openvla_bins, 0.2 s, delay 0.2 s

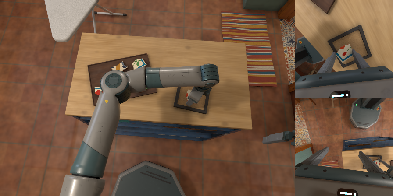R 486 171 674, 0 30 95, -94 -31 10, 128. L 222 -4 948, 0 30 95, 51 -82 26, 68. Camera 1831, 0 -30 -95

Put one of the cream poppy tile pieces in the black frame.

128 128 128 128 128 128 255 130 130 131 128 128 129 125
